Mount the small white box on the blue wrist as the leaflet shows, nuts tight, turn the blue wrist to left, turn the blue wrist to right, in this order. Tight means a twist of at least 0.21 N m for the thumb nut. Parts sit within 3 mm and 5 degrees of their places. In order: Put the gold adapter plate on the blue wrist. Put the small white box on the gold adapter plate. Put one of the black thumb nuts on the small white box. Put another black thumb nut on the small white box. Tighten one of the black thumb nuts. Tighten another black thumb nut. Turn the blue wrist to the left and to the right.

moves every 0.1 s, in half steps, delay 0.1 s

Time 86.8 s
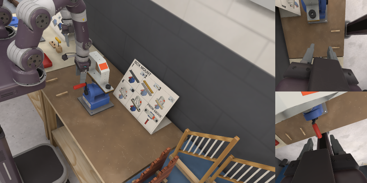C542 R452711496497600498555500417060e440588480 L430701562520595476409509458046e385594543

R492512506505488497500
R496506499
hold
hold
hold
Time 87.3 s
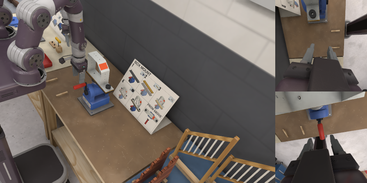C542 R451713498500600500563500422060e440589481 L430701562520595476409509458046e385594543

hold
hold
R501500498 L500500497
L501500496
hold
hold
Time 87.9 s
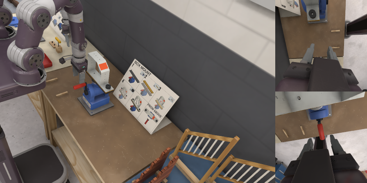C542 R451713498500600500562500422060e440589481 L430701561520595476409509458046e385594543

hold
R500512497500500500493
R500528497
R500544497500500500493
R500556497
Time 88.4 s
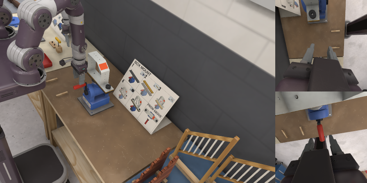C542 R451719497500600500562500422047e442594484 L430701561520595476409509458046e385594543

R500556497501500498495 L498498499
R497546497
R497528497
R497514497
hold
